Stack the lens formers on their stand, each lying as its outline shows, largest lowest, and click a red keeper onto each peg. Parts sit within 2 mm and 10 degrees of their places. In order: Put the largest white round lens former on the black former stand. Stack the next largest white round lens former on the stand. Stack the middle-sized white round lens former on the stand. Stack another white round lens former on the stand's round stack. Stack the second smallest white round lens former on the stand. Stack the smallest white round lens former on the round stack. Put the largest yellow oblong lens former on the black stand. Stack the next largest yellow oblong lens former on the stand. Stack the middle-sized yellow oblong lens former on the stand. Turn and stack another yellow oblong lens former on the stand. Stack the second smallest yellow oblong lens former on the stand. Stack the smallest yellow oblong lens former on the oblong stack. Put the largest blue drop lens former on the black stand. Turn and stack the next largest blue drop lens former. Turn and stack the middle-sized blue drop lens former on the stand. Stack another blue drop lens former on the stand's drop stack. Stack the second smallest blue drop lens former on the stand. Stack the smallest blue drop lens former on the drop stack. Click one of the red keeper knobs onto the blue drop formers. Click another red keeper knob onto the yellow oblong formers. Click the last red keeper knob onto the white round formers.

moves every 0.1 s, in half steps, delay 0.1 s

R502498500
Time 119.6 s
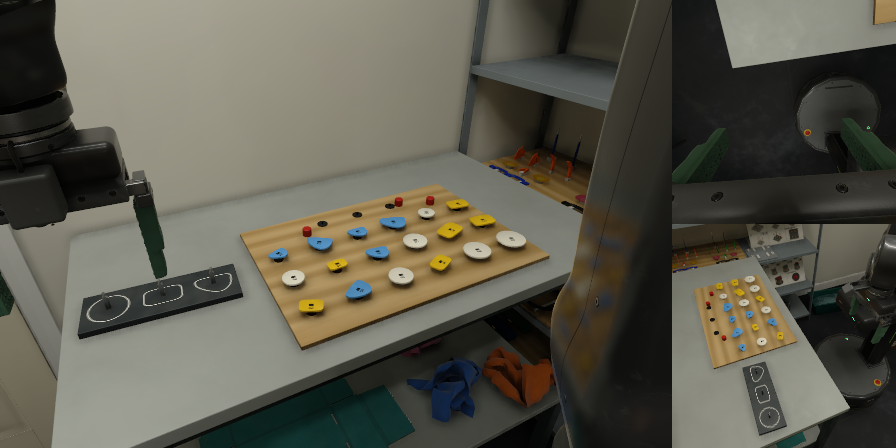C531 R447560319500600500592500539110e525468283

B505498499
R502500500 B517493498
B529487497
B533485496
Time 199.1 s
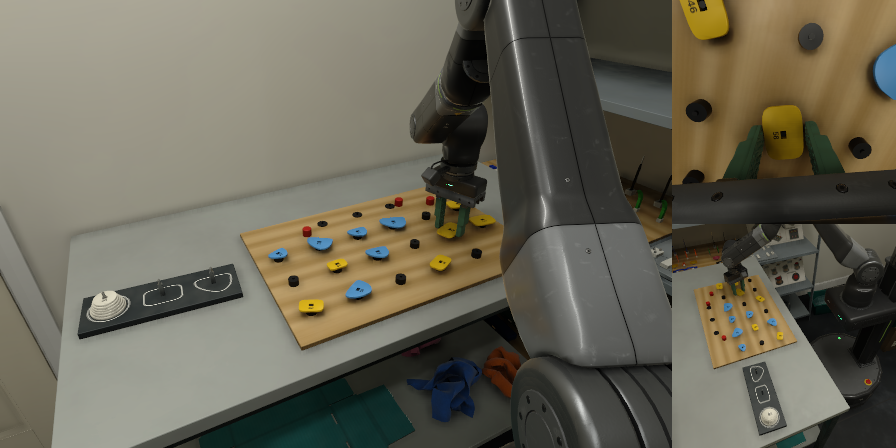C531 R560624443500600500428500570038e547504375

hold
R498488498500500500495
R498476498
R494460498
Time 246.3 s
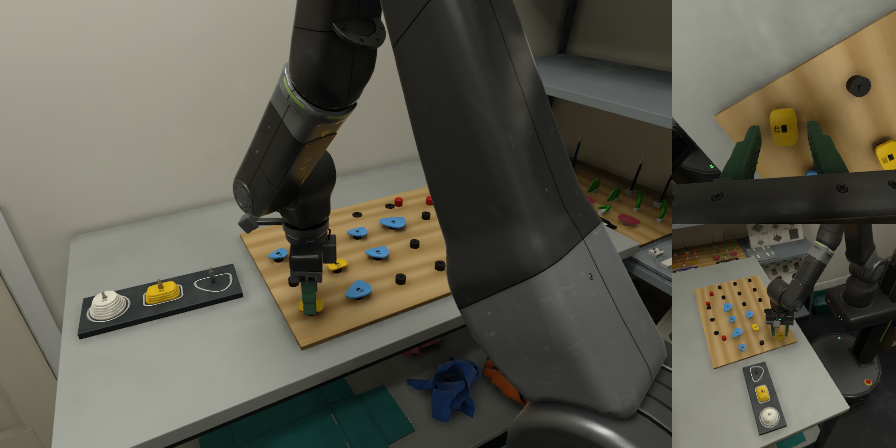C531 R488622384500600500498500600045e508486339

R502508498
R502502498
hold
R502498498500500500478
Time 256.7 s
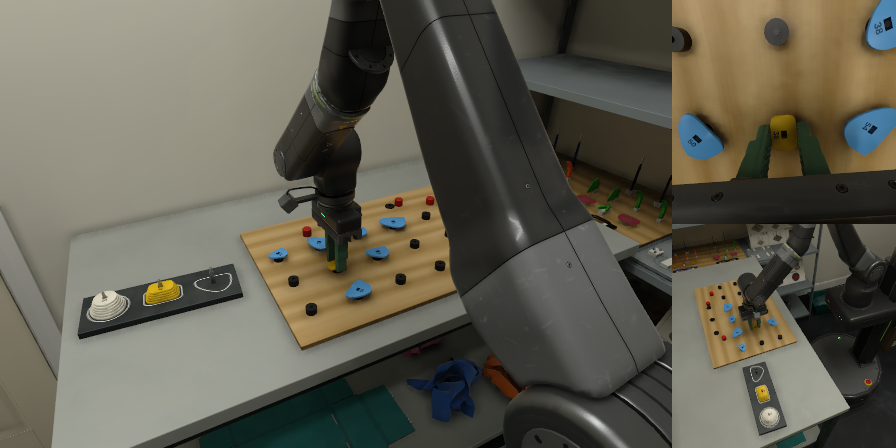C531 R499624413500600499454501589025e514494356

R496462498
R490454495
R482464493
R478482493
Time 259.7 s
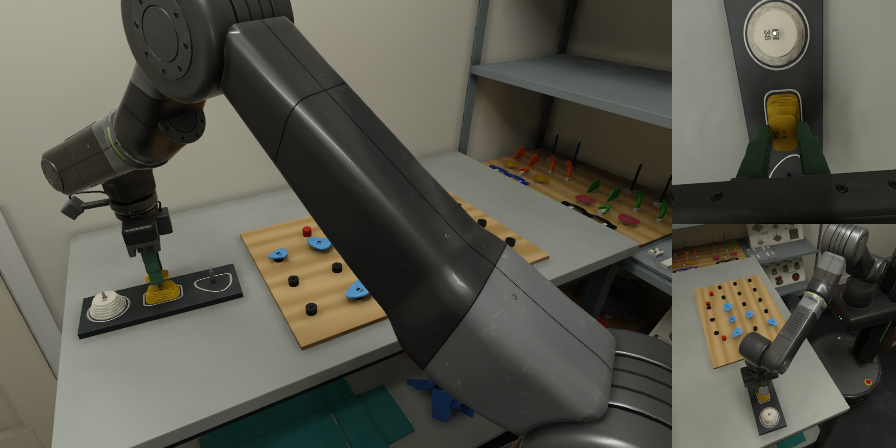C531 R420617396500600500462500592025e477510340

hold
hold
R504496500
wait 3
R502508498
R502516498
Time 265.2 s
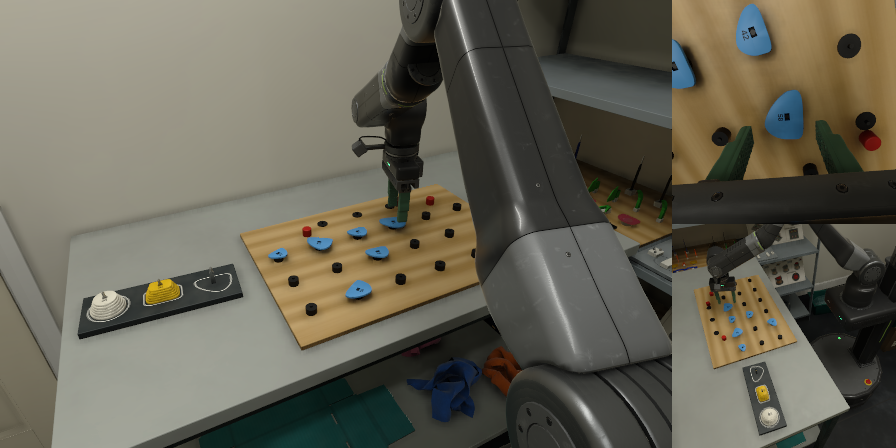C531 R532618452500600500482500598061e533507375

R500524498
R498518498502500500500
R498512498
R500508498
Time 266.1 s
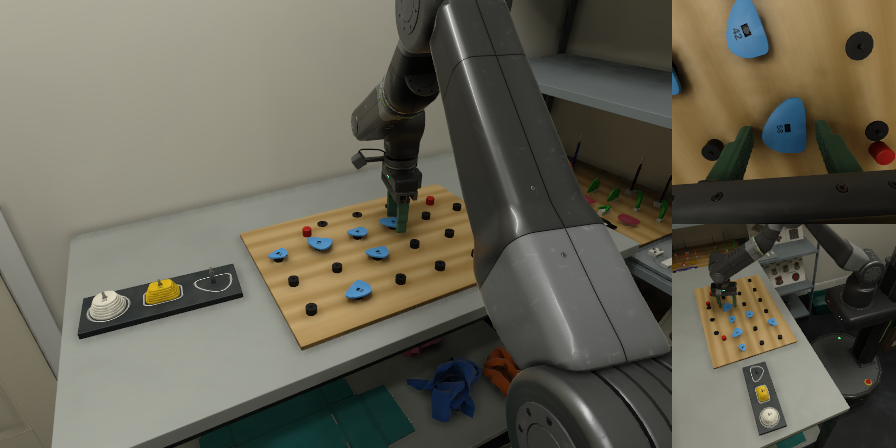C531 R532625452500600500483500598061e532510377

hold
hold
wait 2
R500492498500500500495
R500482498
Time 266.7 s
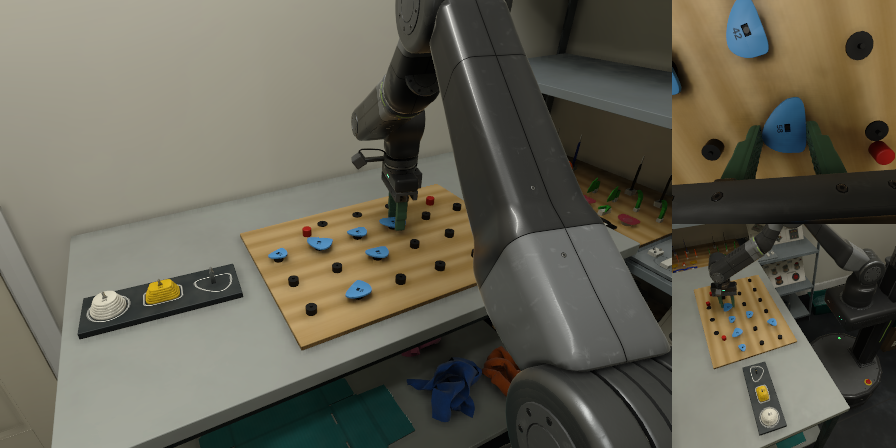C531 R532625452500600500483500598043e532510377

R498468496
R494454494
R486456491
R479474489
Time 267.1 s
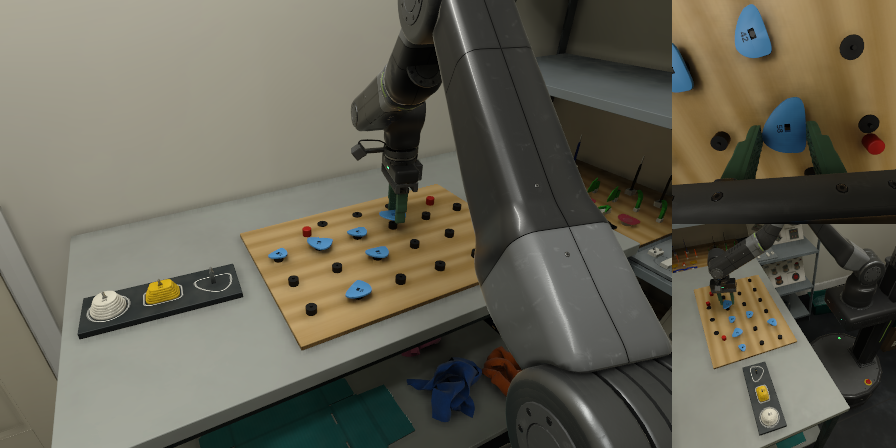C531 R531618451500600500483500598043e532506375

R481490489
R490496491
hold
hold
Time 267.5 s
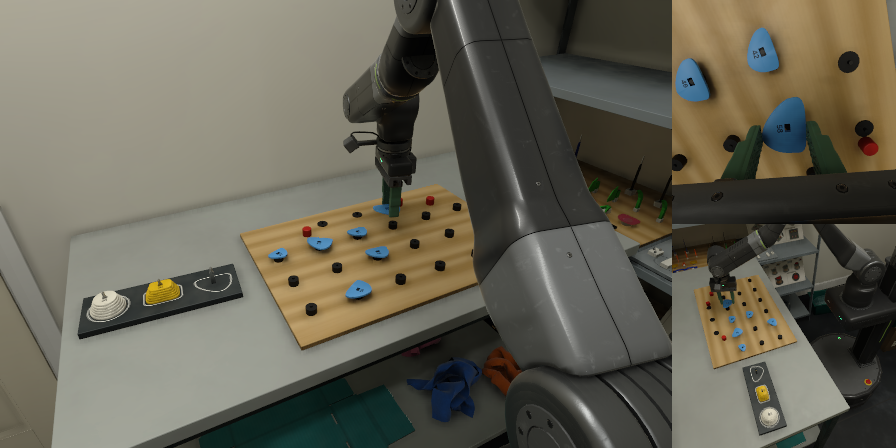C531 R528615449500600500483500598043e531504372

hold
R485494489
R463490478500498500500
R440490467500496500500
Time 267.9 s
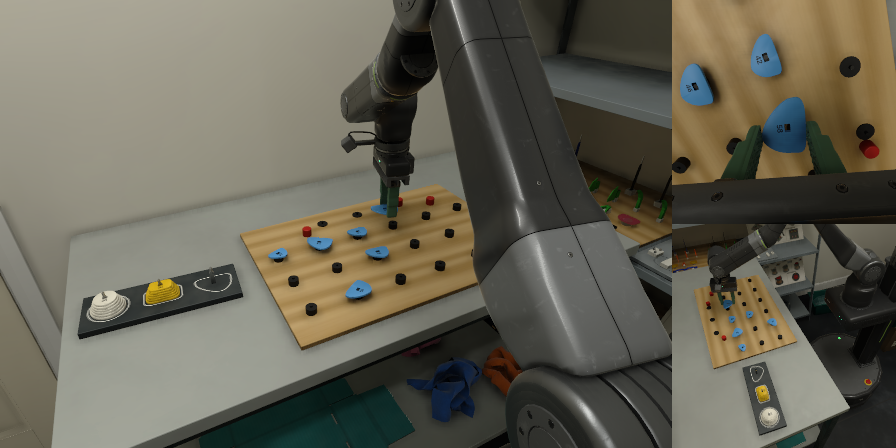C531 R524614447500600500482500598043e529502371

R426492458500496500500
R417494451500494500500
R411496449500494500500
R411498449500494500500
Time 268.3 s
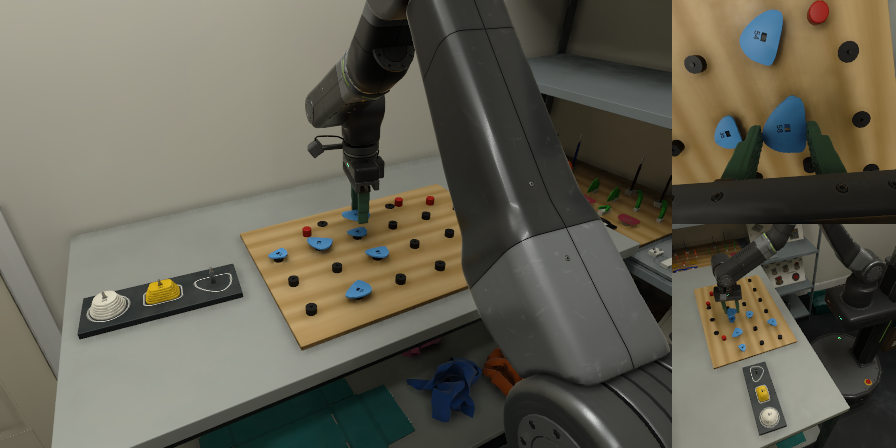C531 R506613438500600500478500598043e520499364

R411498449500492500500
R411498449500492502500
R411498449500492502500
R413500449500492500500
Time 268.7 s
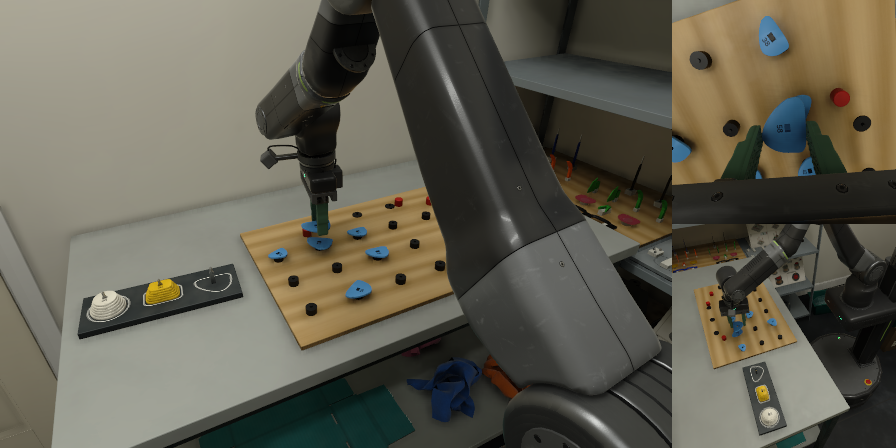C531 R486613427500600501472500596043e510497357

R413498449500492500500
R413498449498492502500
R411498449498492502500
R411500449500492500500
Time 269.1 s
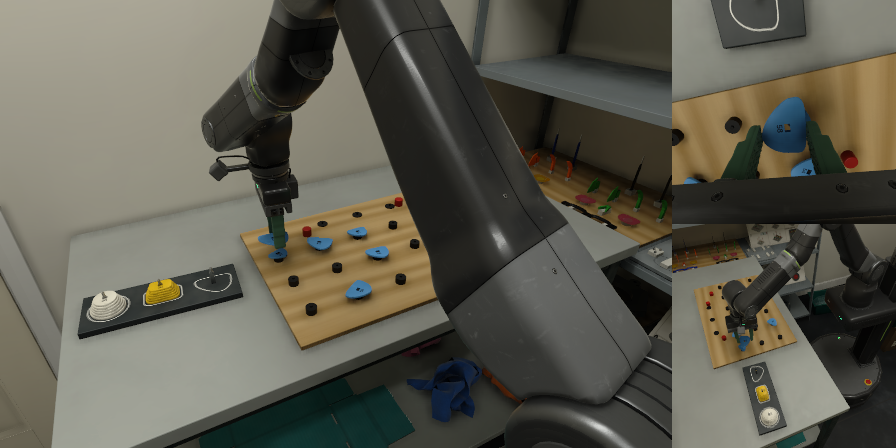C531 R468613417500600500467500594043e503498352

R413500451
R420502453500496502500
R430508460
R450514471
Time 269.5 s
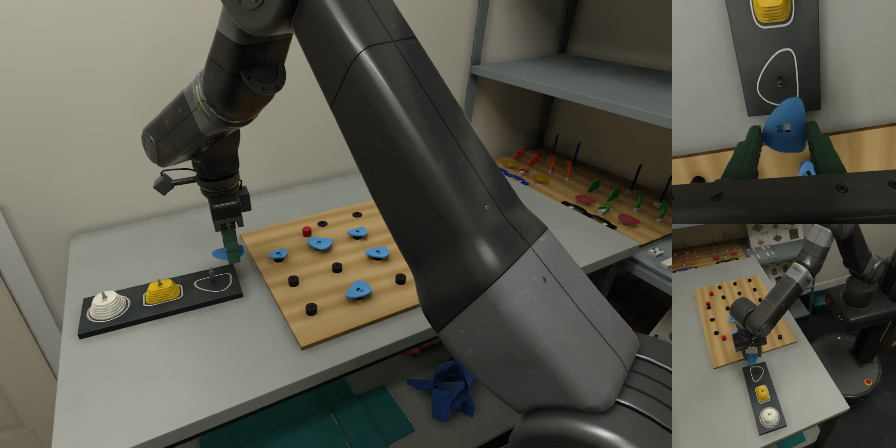C531 R447614406500600500463500593043e491501345

R469516480
R486508491
hold
R504498500
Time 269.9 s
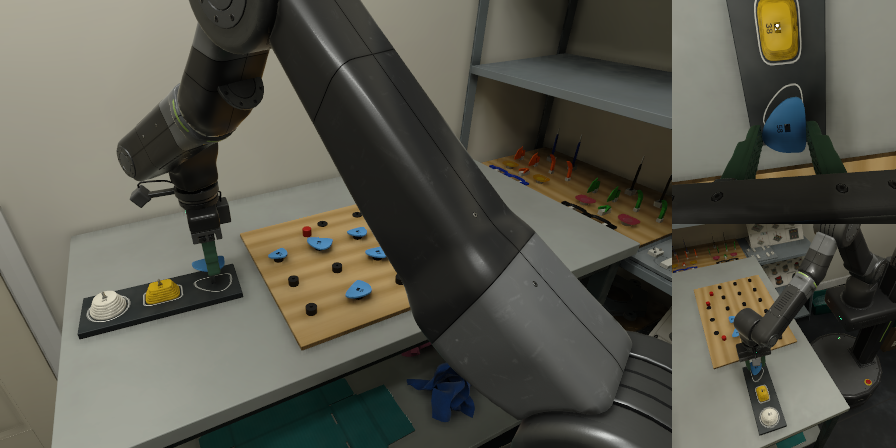C531 R443617404500600500463500593043e488503345

hold
hold
R502498498
R504498498
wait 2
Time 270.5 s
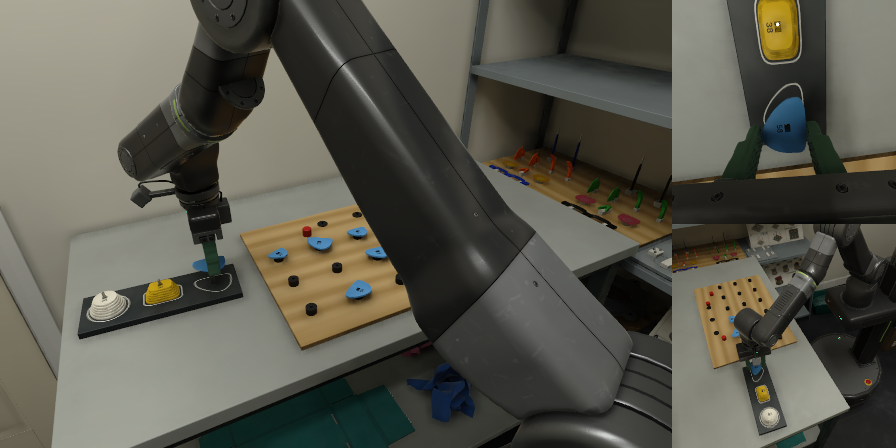C531 R443617404500600500463500593043e489502345

hold
R502506500
R504514500
R504518500
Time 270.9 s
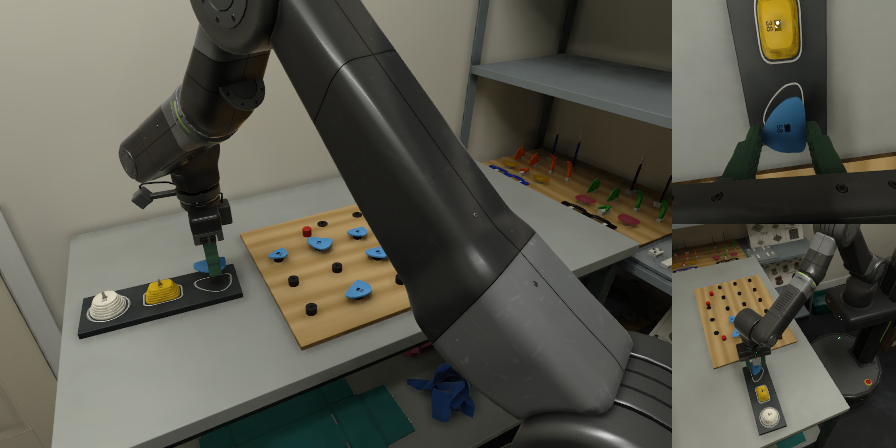C531 R443618404500600500463500593043e488503345

R502518500
R502520498
R502522498
R504524500
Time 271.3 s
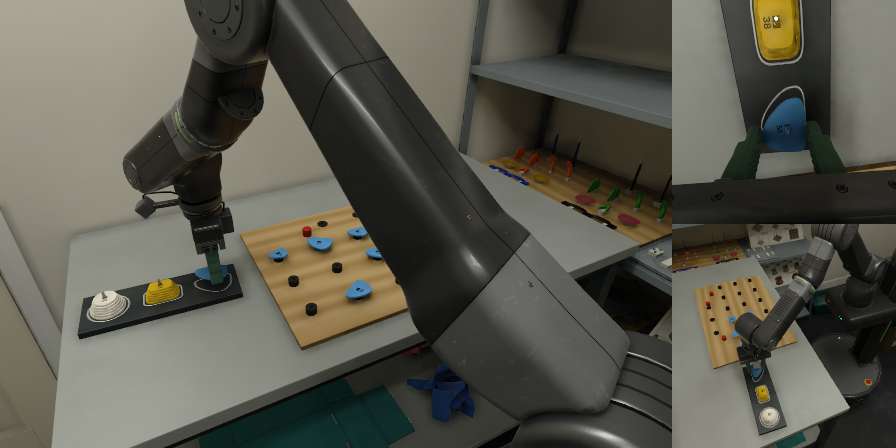C531 R443622404500600500463500593043e487505346

R504522500
R504516498
R504508500500500500514
R504504500500498498513
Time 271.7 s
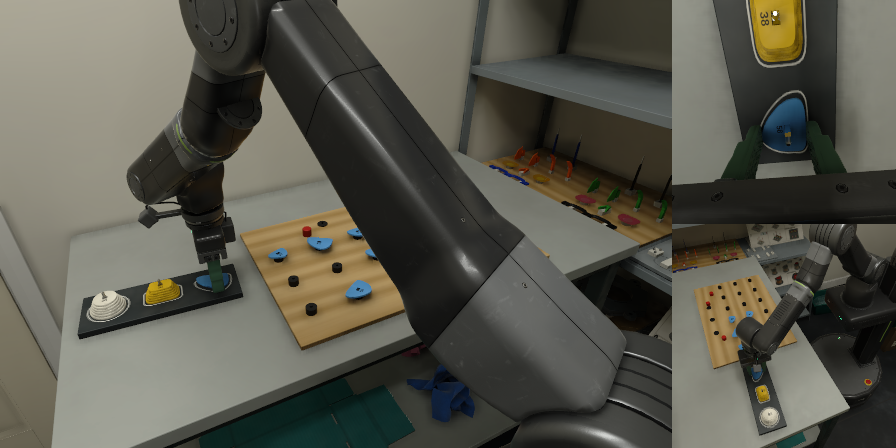C531 R443627404499600500463500593043e486507347

hold
hold
hold
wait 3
R502478498
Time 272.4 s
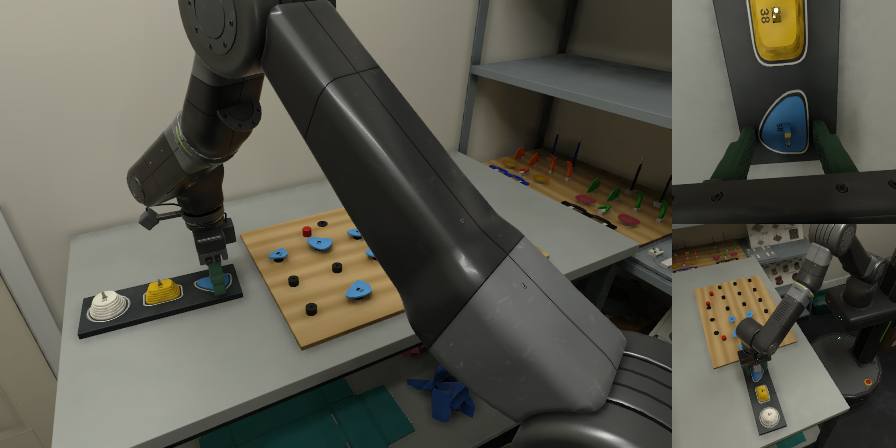C531 R443627404500600500462500593056e485508348

R504454500500502500500
R521438511500506500500
R545438525500512500505
R570460538500520500500
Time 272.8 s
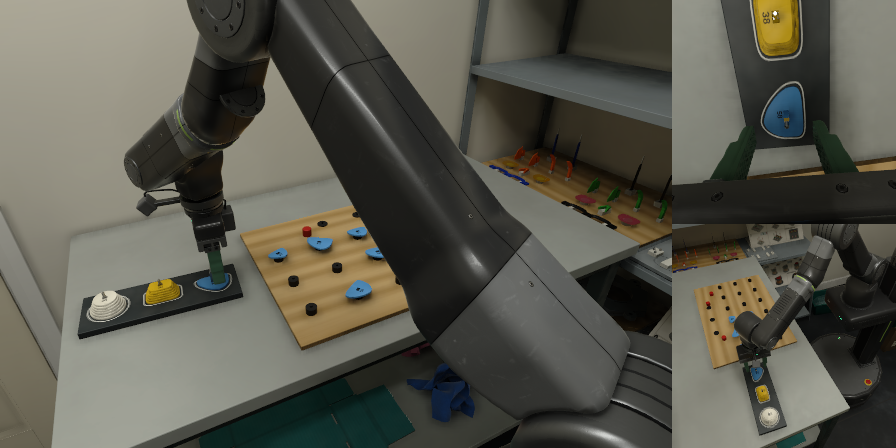C531 R445619405500600500464500593056e489503346

R586486547500528500500
R591500551500532500497
R593502553500532500500
R593504551500532500500
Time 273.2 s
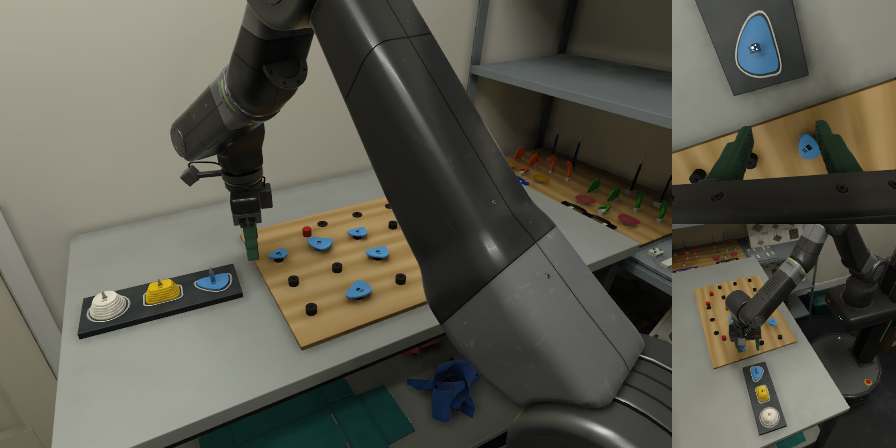C531 R465614416500600500487500599061e501499353

R591506551500532500500
R585508549502526500500
R578512544502520498500
R558512531500512498500
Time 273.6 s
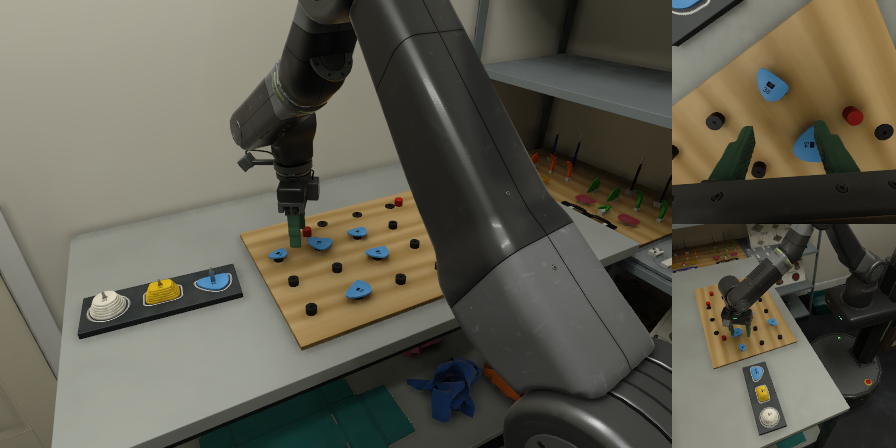C531 R484616427500600500508500600058e510500360

R537510520500506500500
R518504509
hold
R502498498
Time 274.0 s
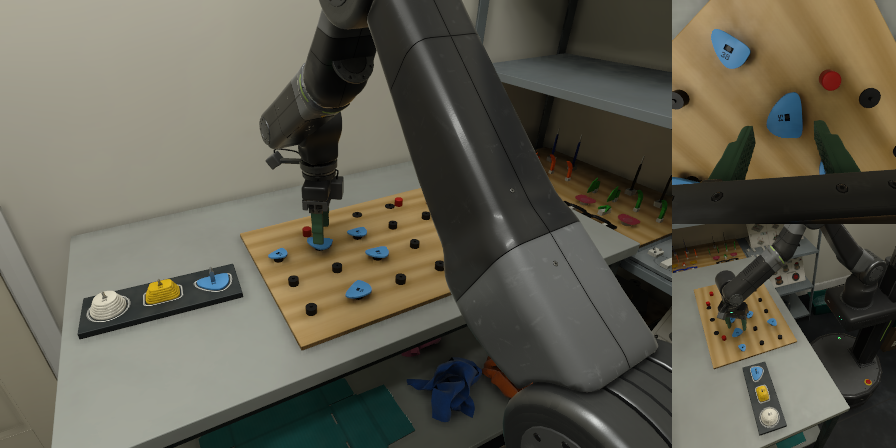C531 R491618431500600500513500599058e512501362

hold
R500500498
R500512498
R500522498
R500524498500498500500
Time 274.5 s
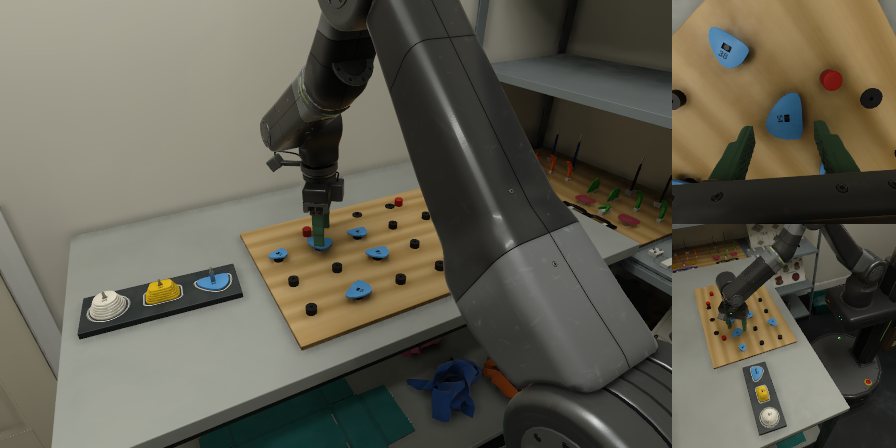C531 R491620431500600500513500599058e512501363

R500520498
R502512498
R502508498
hold
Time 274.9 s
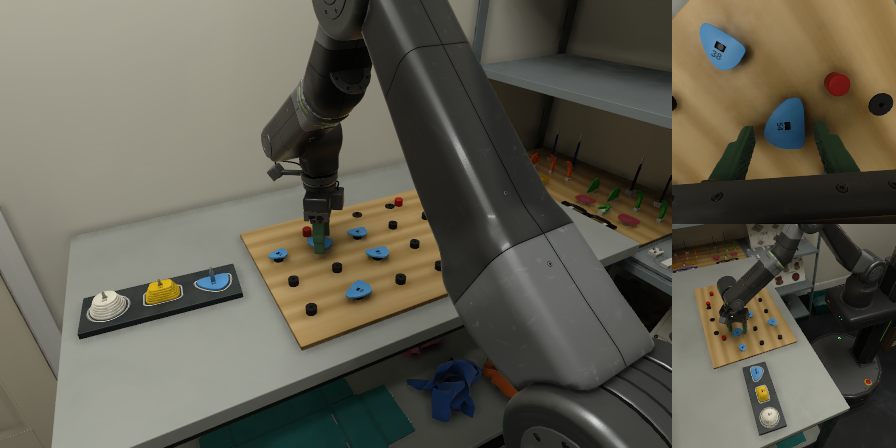C531 R491624431500600500512500599058e510504364

hold
R500498500500500500478
hold
hold
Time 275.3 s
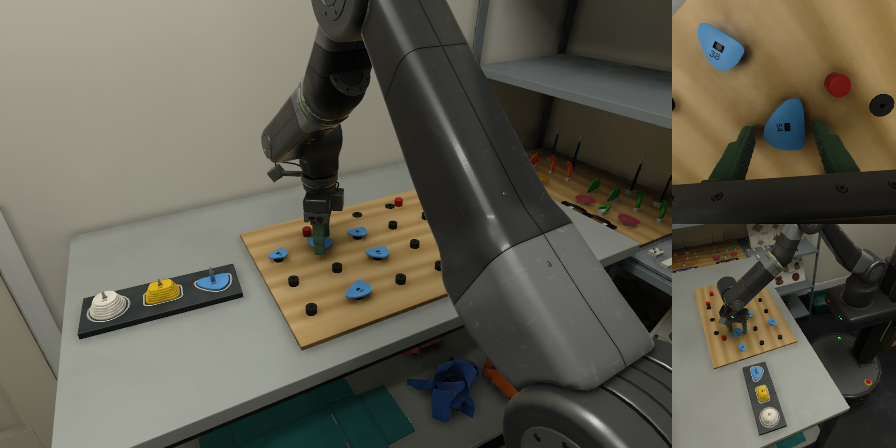C531 R491624431500600500512500599058e510504365

hold
hold
hold
R502496498
R502488498500500500495
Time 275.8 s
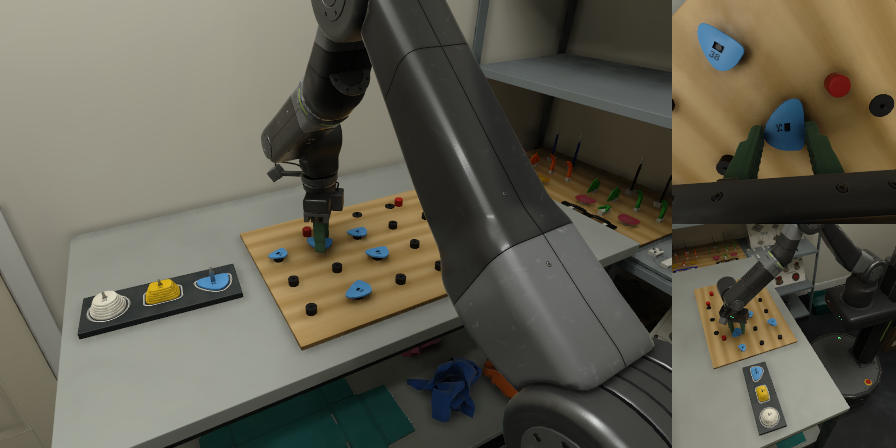C531 R491624431500600500512500599040e510504365

R500476498
R496462496
R492452494
R485464489
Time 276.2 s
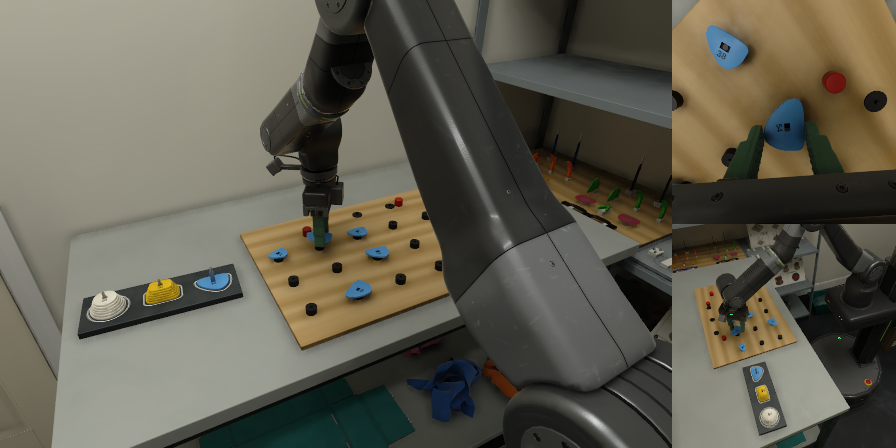C531 R491618431500600500512500599040e511500361

R479482487
R486494491
R496498496
hold
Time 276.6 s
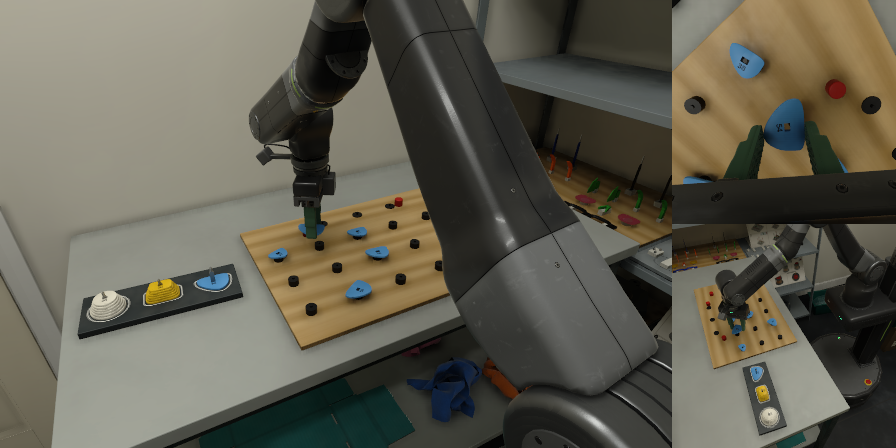C531 R487615429500600500512500599040e510499360

hold
R483494487500496500500
R463490476500490500500
R442490463502482500500
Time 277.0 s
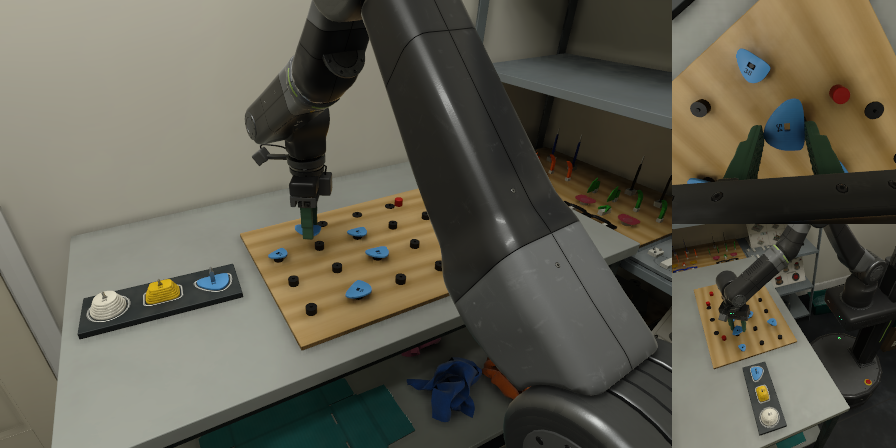C531 R485614428500600500509500600040e510499359

R424492454500474500500
R419494451500470500500
R421498451500468502500
R421498451500466502500
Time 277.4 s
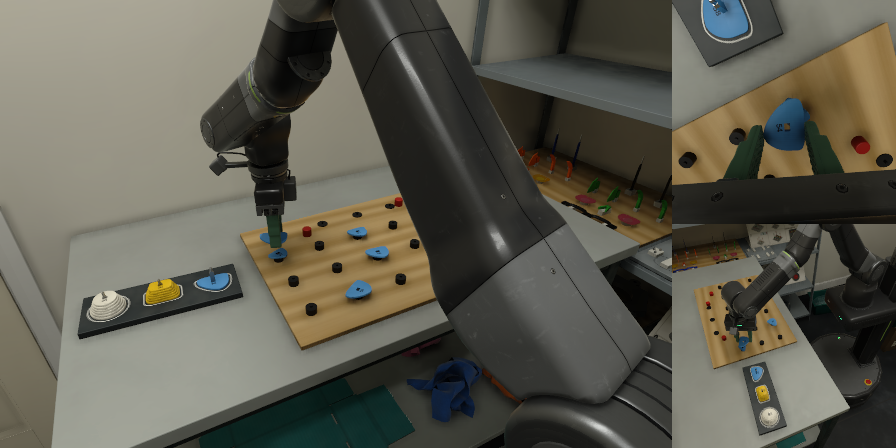C531 R466613417500600500486500599040e500498351

R419498451500466500500
R421504451500470500500
R426508454500478502500
R446512465500488502500
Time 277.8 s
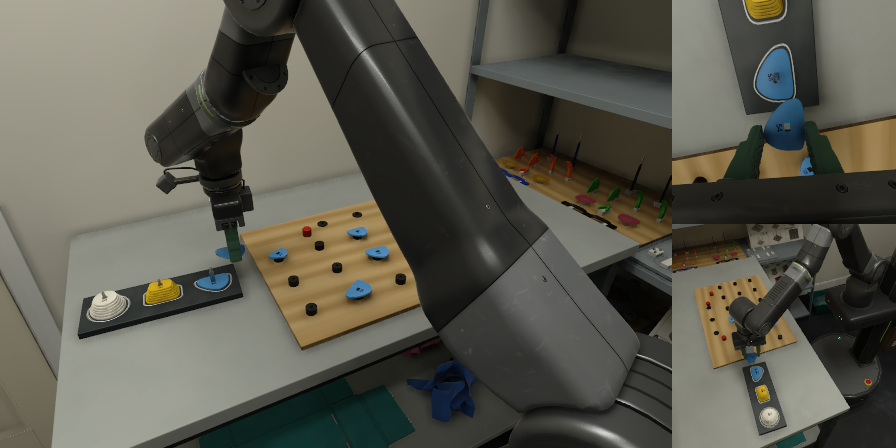C531 R450614408501600500466500594040e494500347

R469516478
R486510491
R498502498
hold
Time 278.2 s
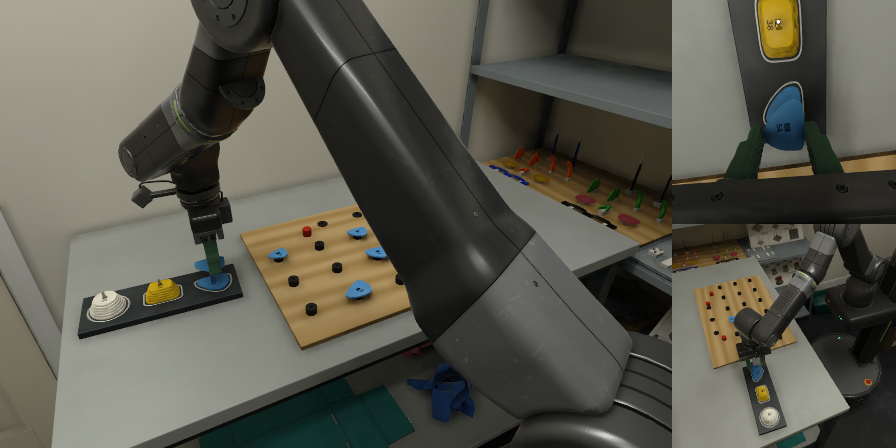C531 R443617404500600500463500593040e489502345

hold
R502498500500498500500
hold
R502502498
R502508498
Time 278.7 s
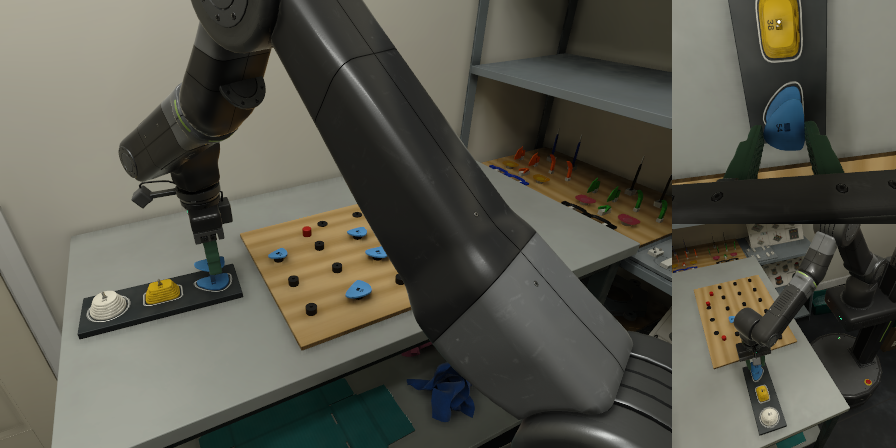C531 R443617404500600500462500592040e489502345

R500514500
R500516500
R502518500
R504520498
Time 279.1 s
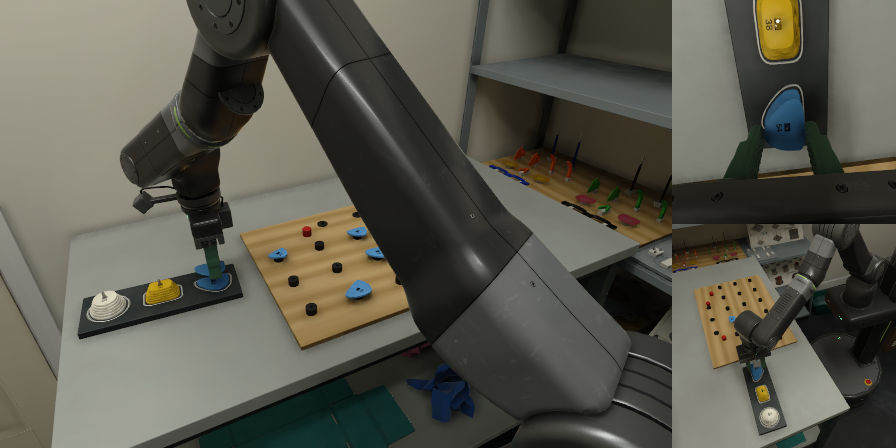C531 R443620404500600500462500592040e487505346

R504520498
R502520500
R502514500
R502508498
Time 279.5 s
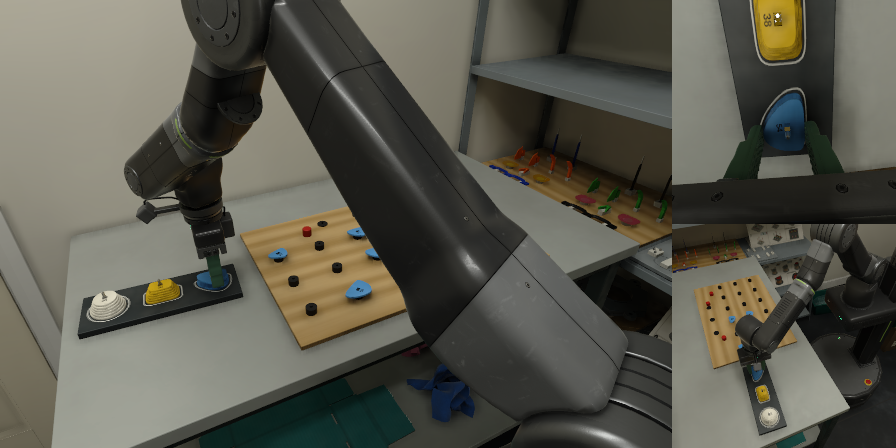C531 R443625404500600500462500592040e486506347

R502504498500500500514
R502500500500500500512
R502498500
hold
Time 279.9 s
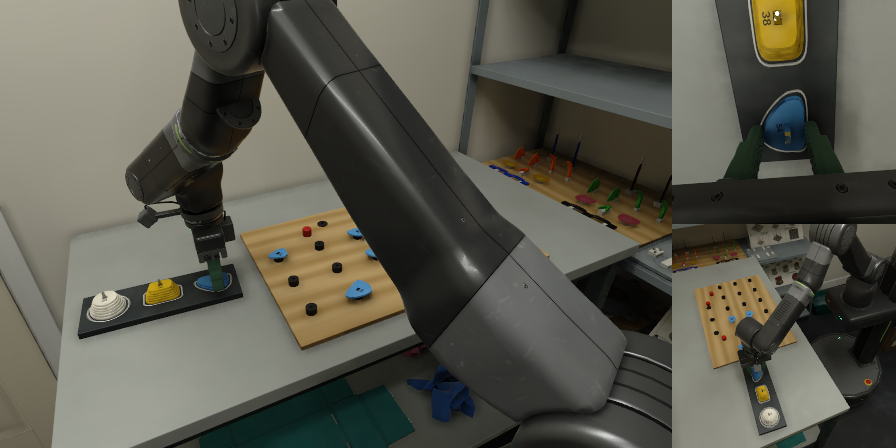C531 R443626404500600500462500592050e486507347

hold
hold
hold
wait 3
R502478498
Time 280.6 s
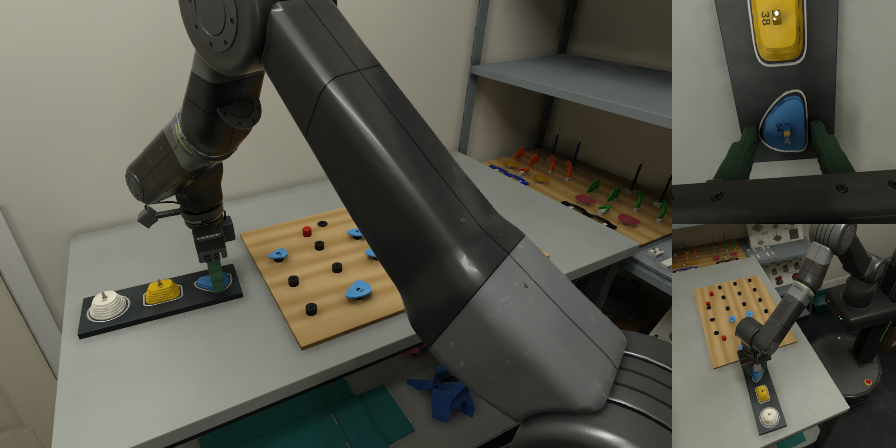C531 R443626404500600500462500592052e486507347

R506456498500498500500
R530442496500492500500
R560444493500486500505
R587464489500478500500
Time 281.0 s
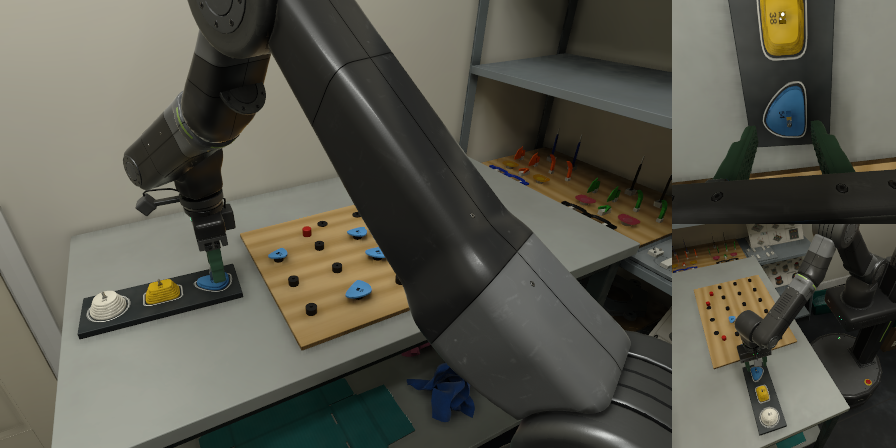C531 R447617403500600500458500591052e492499344

R599488486500472500500
R603498486500468500500
R603500488500466500500
R603502488500466500500
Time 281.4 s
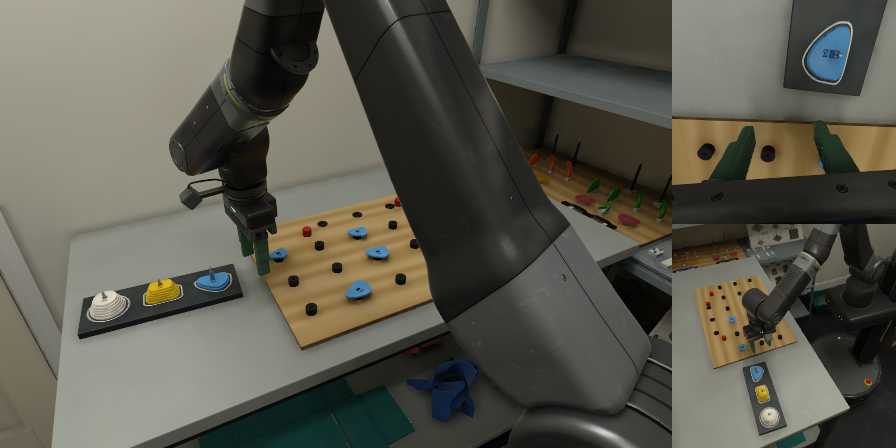C531 R469614401500600500439499579057e504490342

R601502486500468498500
R603502486500468498500
R603504486500468500503
R599510488500474500500
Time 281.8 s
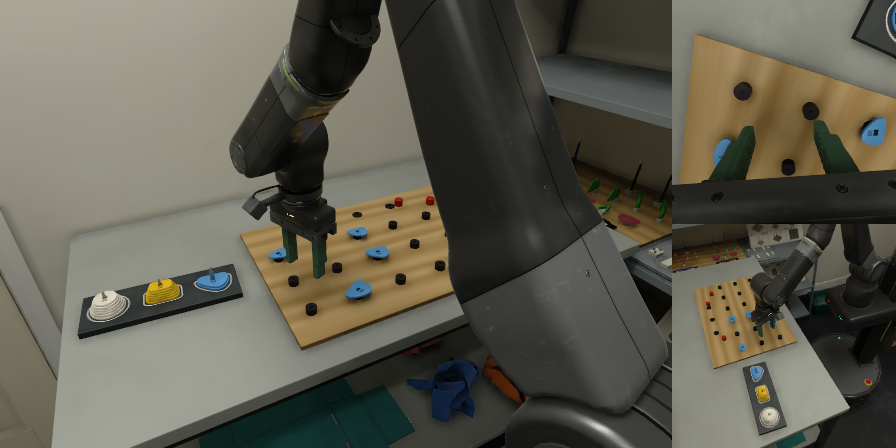C531 R488615398500600500423500564057e512486342

R589514489500480498500
R567512492500488498500
R544508492500494500503
R522504495500498500494
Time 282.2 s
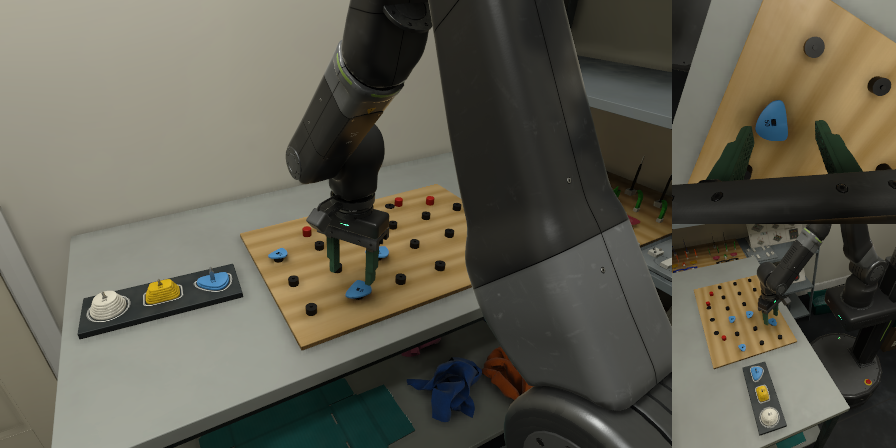C531 R508618395500600500414500551060e521483344

hold
R502500498
hold
hold
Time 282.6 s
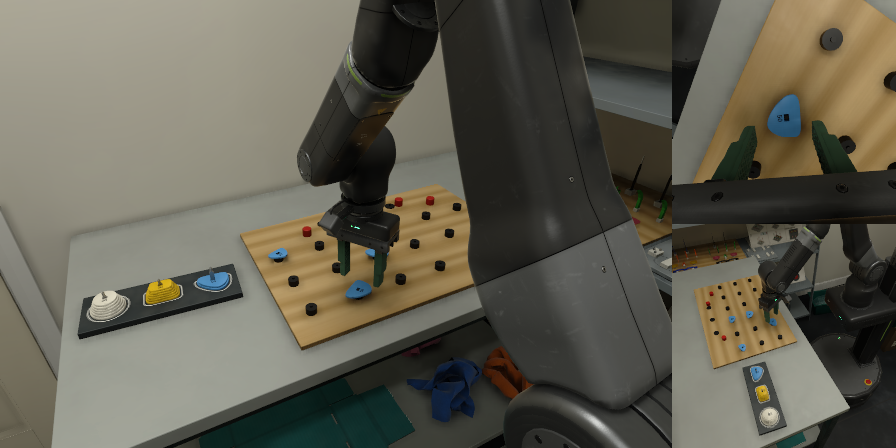C531 R510618395500600500413500550054e521483344

R500498498
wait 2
R500512498
R500524498
R502524500
R502518500
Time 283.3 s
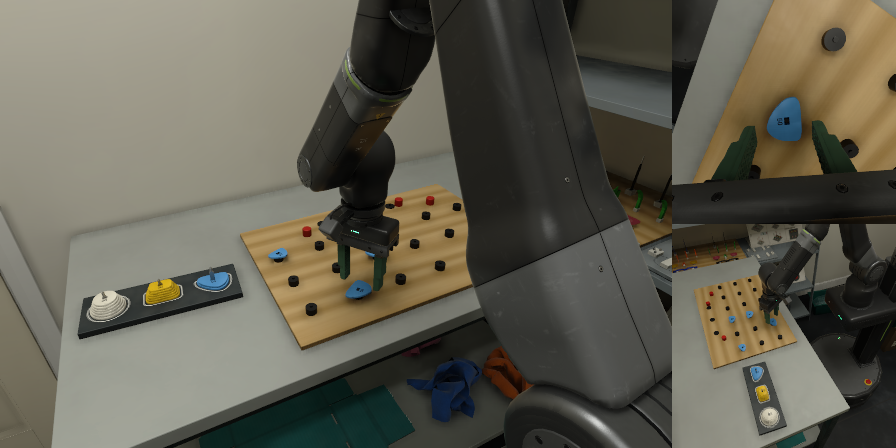C531 R510621395500600500413500550054e520485346

R500512498
R500508498
hold
R502500498
